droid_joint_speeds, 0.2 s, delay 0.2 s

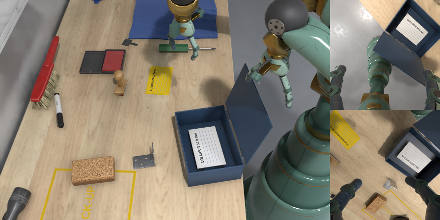R joints 87 67 -63 107 -85 111 124, 356 -276 260, 0 0 -100, -13 99 0, 49, tips 0 -32 96, 0 28 97. L joints 100 11 -69 90 -82 112 -7, 357 -32 312, 0 0 -100, 0 -100 0, 83, tips 0 50 96, 0 -49 97. Torso joints 474. Camera 818 217 847, -40 -50 -77, -75 66 -4

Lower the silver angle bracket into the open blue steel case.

[0.02, -0.41, -0.21, -0.55, -0.22, -0.19, -0.77, 0.51, 0.000, -0.026, -0.001, 0.000, -0.006, 0.000, 0.00, 0.00, 0.00, 0.00, 0.00, 0.00, 0.00, 0.00, 0.000, 0.000, 0.000, 0.000, 0.000, 0.000, -0.001]
